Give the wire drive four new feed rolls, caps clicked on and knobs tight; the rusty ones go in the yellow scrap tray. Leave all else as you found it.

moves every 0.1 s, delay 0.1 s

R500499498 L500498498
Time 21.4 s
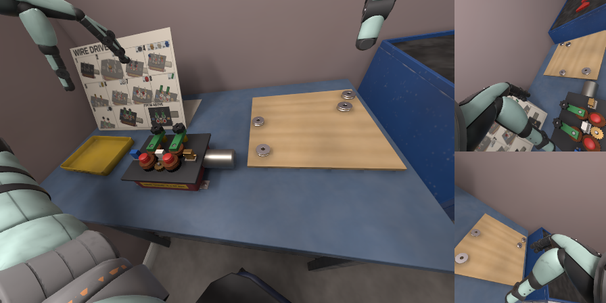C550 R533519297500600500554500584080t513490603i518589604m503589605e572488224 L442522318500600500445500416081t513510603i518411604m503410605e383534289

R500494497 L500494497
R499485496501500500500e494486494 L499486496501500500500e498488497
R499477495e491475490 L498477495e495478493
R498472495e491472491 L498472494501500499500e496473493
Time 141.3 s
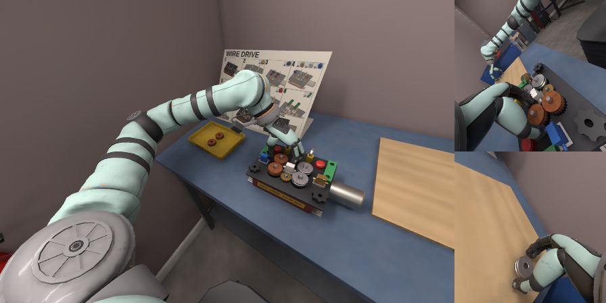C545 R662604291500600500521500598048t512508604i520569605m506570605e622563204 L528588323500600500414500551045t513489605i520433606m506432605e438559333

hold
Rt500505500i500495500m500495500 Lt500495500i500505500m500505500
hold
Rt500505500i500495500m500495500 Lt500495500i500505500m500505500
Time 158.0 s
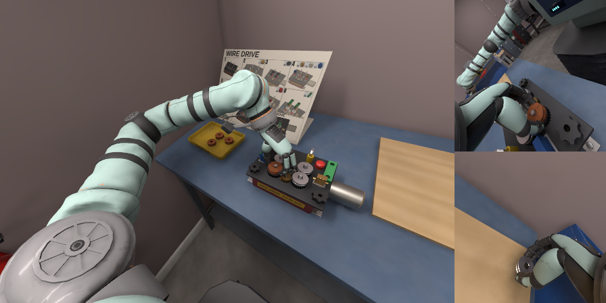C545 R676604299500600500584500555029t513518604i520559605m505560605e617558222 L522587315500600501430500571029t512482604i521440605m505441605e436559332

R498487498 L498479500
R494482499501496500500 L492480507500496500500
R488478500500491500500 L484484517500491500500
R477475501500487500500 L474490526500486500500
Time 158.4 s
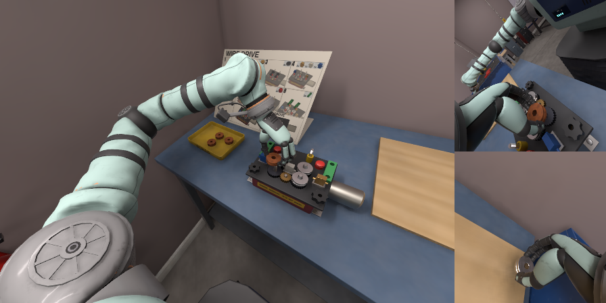C545 R675598299500600500581500559029t513518604i520559605m505560605e617556221 L520579318500600501427500568029t513482604i520440605m505441605e435554332

R466474502500484500500 L468496533500483500500
R458476503500482500500e505489483 L466501535500482500500
R453478504500481500500 L466504535500482500500
R451481504500482501500 L467507535500482500500
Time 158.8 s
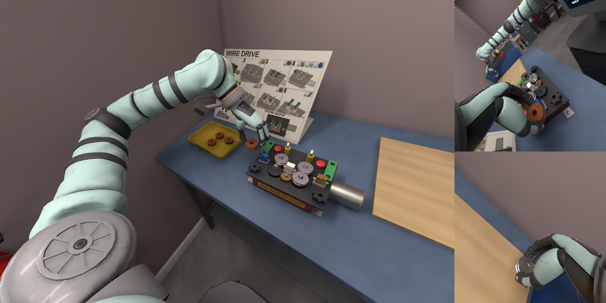C546 R660588300501600500564499577029t513518604i520558605m505560605e620551213 L507579332500600500412500547029t513482604i520440605m505441605e420551327

R451483504500482501500 L467509535500481501500
R450485504500481501500 L467512535500481501500
R449486504500482501500 L469514533501482500500
R448487505500482501500 L472518530501482500500
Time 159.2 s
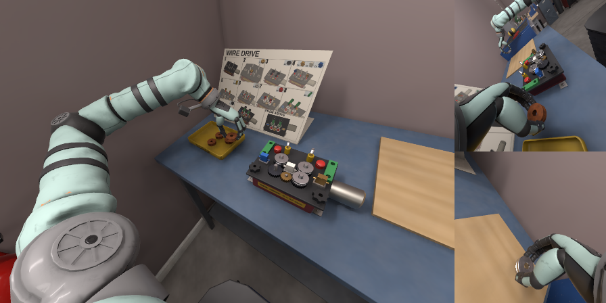C546 R638581302501600500540499591029t513518604i520558605m505560605e621548208 L492584348500600500402500520029t513482604i520440605m505441605e408548320

R448488505500481501500 L475520526500481500500
R449490504500481501500 L481520518500481501500
R449490504499482501500 L488518511501483501500
R449491504499482501500 L495513504501487500500
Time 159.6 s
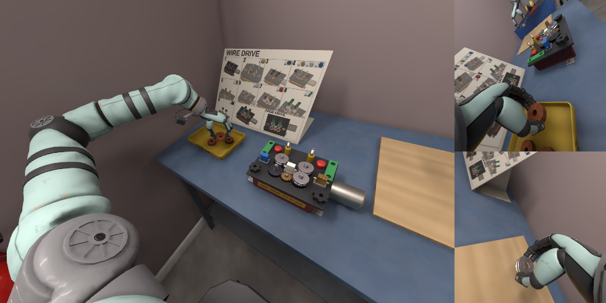C546 R616577305501600500514499599029t513518604i520558605m505560605e621547208 L483593359500600499400500492029t513482604i520440605m505441605e402547315

R449491504500482501500 L498507500500491500500
R448492505500482501500 L500502499500495500500
R448493505500481501500
R448493504500481501500
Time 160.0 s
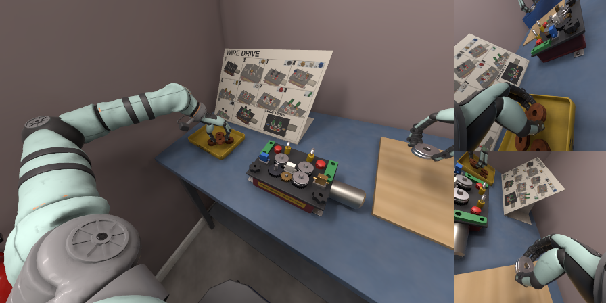C546 R593574307501600500486500599029t513518604i520558605m505560605e619546215 L482596360500600499402500480029t513482604i520440605m505441605e400546314

R449493504500482501500
R449494504500482501500t500520495
R449495504500482500500
R449496504500482500500
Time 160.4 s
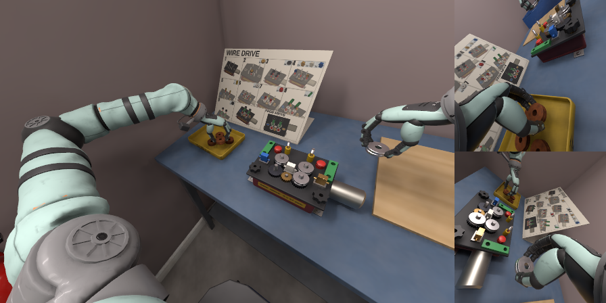C546 R571572310501600500459500591029t513518604i520558605m505560605e615547225 L482596360500600500402500480029t513482604i520440605m505441605e400546314

R448497504500482501500
R449498504501482501500
R450499503501482501500
R450500503500482500500
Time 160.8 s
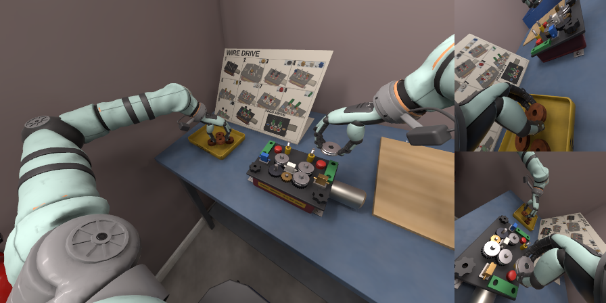C546 R548572312501600500435500576029t512518604i520558605m505560605e608547238 L482597360500600500402500480029t513482604i520440605m505441605e400546314

R451502504500483500500
R456505503500483501500
R464506502501484501500
R476508501501487501500
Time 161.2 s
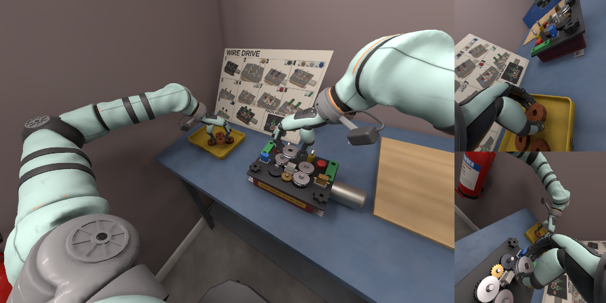C546 R527574315501600500417501556029t512518604i520558605m505560605e596549251 L482597360500600500402500480029t513482604i520440605m505441605e401546314

R487510499501491500500
R494509498501495500500
R499506499
Rt502520494
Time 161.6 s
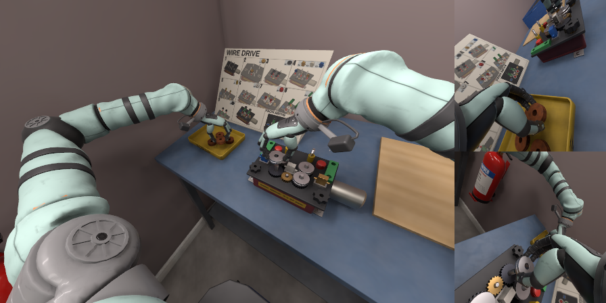C546 R522578315500600501411500546029t512518604i520558605m505560605e591553255 L482596360500600500402500480029t513482604i520440605m505441605e401546314

R500499498
hold
hold
hold
hold
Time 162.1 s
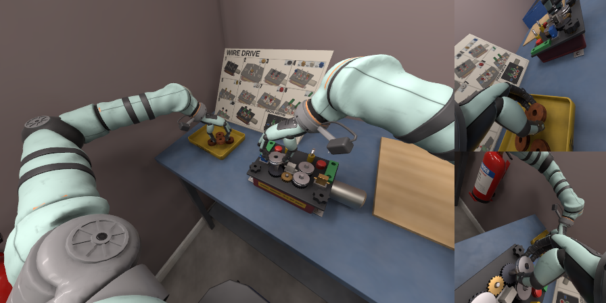C546 R522579315500600501411500546029t512518604i521558605m505560605e591554255 L482596360500600500402500480029t513482604i520440605m505441605e401546314

hold
R502498498
L501498498
hold
R501498498t503519495i498490497 L500498498
hold
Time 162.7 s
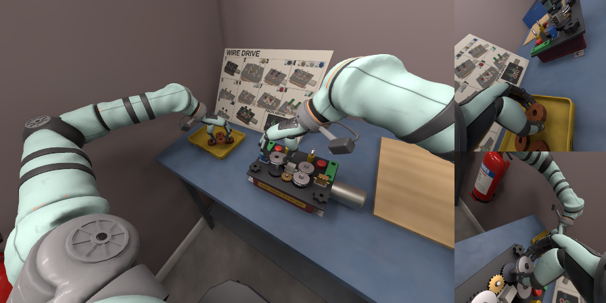C546 R522579315500600501411500546029t512518604i521558605m505560605e591554254 L483597360500600500402500480029t513482604i520440605m505441605e401546314

hold
R500500496499500500500 L499502498
R501502494 L499508497501500500500
R501504495 L499512498
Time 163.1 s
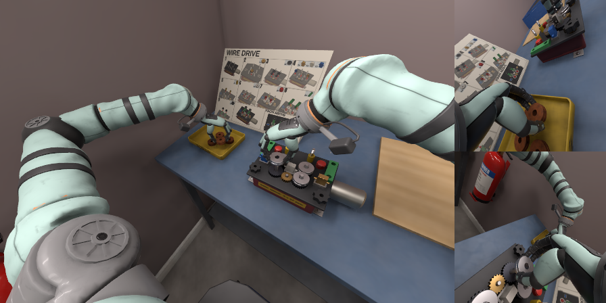C546 R522579315500600500411500546029t514518604i520558605m505560605e592554254 L482597359500600499402500480029t513482604i520440605m505441605e400546314

R500507497 L500513498
R500508499 L500512498
R501506499 L500508499t503479494
R501503498t500520495 L500503499
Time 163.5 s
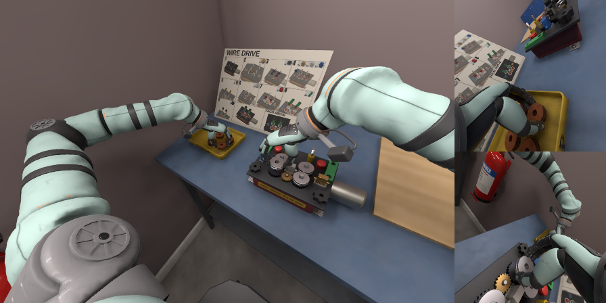C546 R522583314500600500411500546029t514518604i520558605m505560605e592556254 L482604359500600500402500480029t513482604i520440605m505441605e400548314

hold
L500498498
hold
hold
